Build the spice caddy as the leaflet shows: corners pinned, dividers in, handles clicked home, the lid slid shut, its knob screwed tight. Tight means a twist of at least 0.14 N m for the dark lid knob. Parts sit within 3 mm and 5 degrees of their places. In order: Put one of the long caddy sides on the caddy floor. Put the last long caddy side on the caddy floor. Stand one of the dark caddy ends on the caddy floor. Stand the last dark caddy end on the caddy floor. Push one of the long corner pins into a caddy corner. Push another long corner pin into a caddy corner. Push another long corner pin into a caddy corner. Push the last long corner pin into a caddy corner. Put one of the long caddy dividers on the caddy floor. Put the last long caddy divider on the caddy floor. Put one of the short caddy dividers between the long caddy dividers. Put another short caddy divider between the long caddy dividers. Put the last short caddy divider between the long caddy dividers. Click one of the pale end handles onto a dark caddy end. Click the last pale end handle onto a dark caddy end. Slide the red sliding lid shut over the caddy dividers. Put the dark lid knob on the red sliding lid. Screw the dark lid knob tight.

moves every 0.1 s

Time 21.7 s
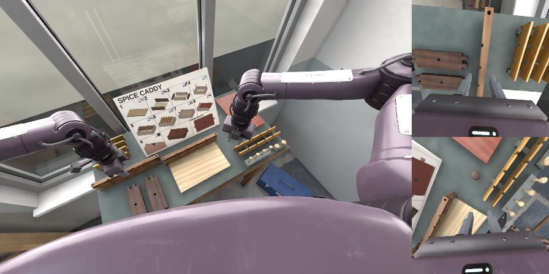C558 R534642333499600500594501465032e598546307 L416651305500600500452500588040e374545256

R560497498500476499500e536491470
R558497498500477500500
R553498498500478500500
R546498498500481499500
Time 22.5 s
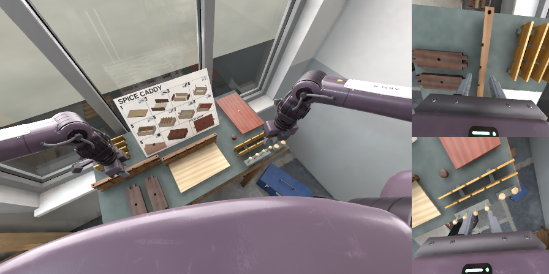C558 R569642333499600500599501514032e619545285 L416652305500600500452500588040e373546257

R500499499
R500499499
hold
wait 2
R499499499
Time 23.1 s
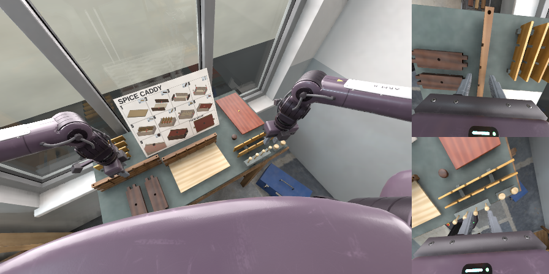C558 R569642333500600500599500514032e619545285 L416652305500600500452500588040e374546257

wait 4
R500500499
hold
hold
hold
L500506501
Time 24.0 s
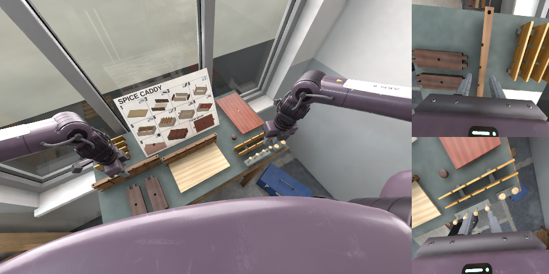C558 R569642333500600500599500514032e619545285 L416652305500600500452500588040e374546257

L500514502501500501500
L499520501
L499522500e503512507
L500517499e502513504
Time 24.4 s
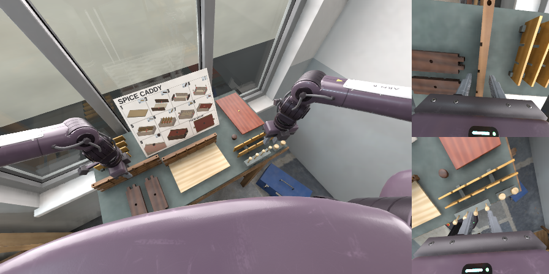C558 R569642333500600500599500514032e619545285 L416660306499600500452499588040e375549260

L500511499e502510503
L500505499e501505502
hold
L500499499
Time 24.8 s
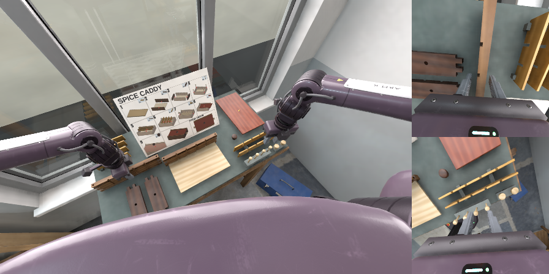C558 R569642333500600500599500514032e619545285 L416663306499600500452499588040e375551261

L500499499500500500460
hold
hold
hold
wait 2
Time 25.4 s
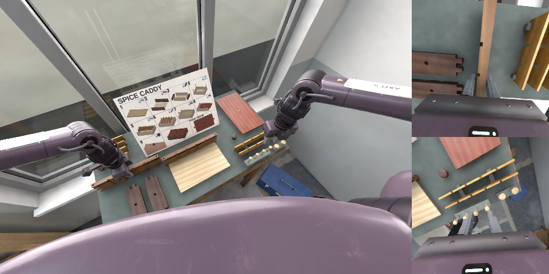C558 R569642333500600500599500514032e619545285 L416663306499600500452499588016e375551261

hold
hold
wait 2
L500489499
L500477499
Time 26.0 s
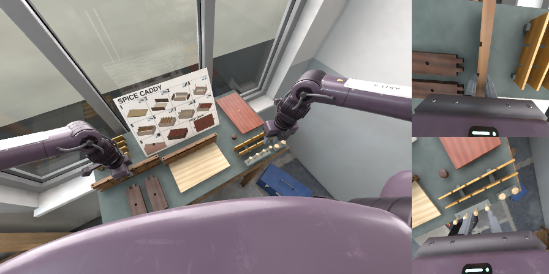C558 R569642333500600500599500514032e619545285 L416661306499600500452500588016e375551260

L500465498500502500500
L502457496500507500500
L505456493500516500500
L507461489500524500500
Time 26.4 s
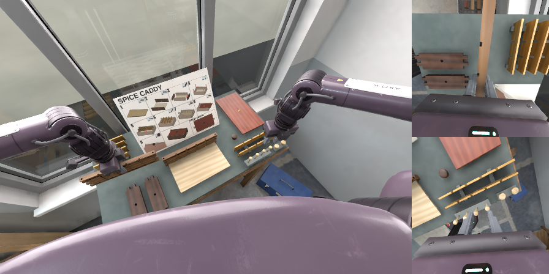C558 R569642333500600500599500514032e619545285 L417644305500600501464499593016e372545254

L509474487500531500500e498490493
L511485486500536500500e500492498
L514491486500538500500e502495503
L518494487500538500500
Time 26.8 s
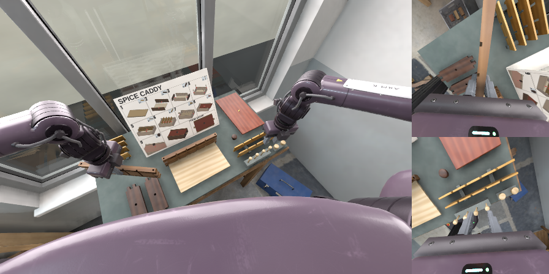C558 R569642333500600500599500514032e619545285 L422636299500600501517499599016e372543251

L526497490500538500500
L535499493500538500500
L546501498500538500500e522494546
L554504502500538500500e531492556
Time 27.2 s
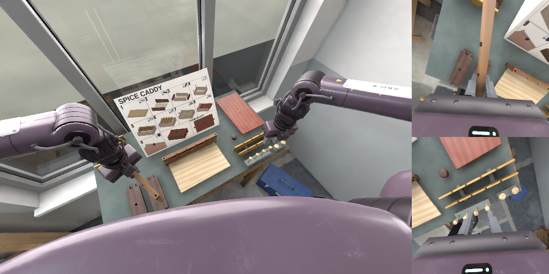C558 R569642333500600500599500514032e619545285 L434636296500600501564499577016e377541264

L558505504500538500500
R500499499 L562506505500537500500
L562506504500537500500
L560505504500538499500
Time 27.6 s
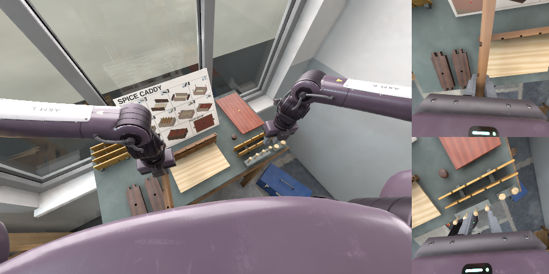C558 R569642332500600500599500514032e618545285 L464639298499600500598501521016e398541289

L555503503500538499500e552500532
L550502501500538499500e552496525
L543500500501538499500
L538499499501538499500
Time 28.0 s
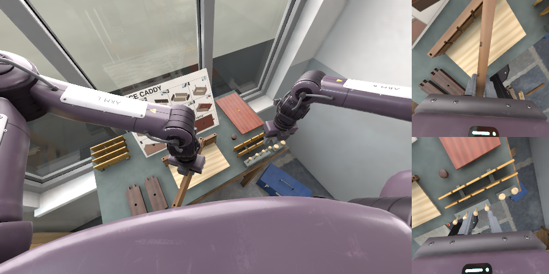C558 R569642332499600500599501514032e618545285 L487641300500600500592500462016e420540300

L533500497500537499500
L529504497500536500500
L523517497500530500500
L517529497500523499500
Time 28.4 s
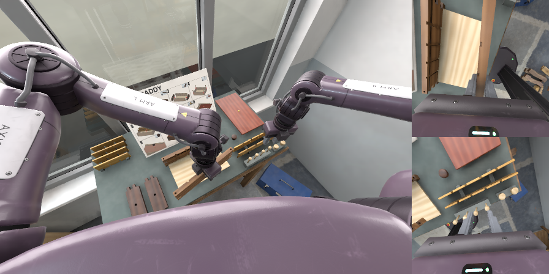C558 R569642332500600500599500514032e618545285 L500645299500600499560500420016e435541304

L509535498501514499500
L503536499501506500500
L500529499
L499518498
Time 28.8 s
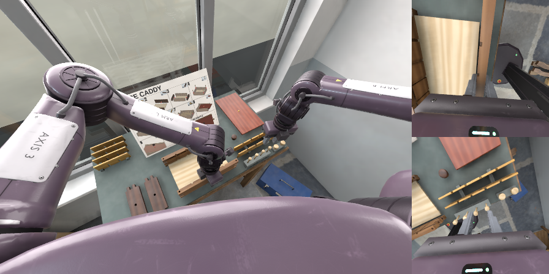C558 R569642332500600500599500514032e618545285 L503660299500600500548500412016e442550304

L499508498
hold
L499499499
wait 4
L498499499
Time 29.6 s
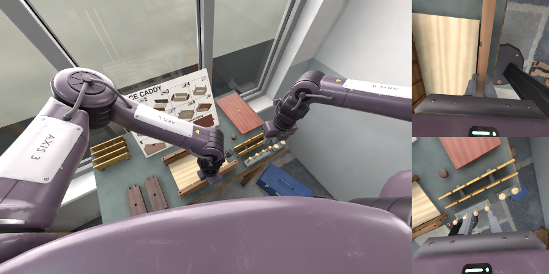C558 R569642332500600500599500514032e618545285 L503663299500600500549500413016e442551304

hold
hold
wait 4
L499501500
L498503501500499500500
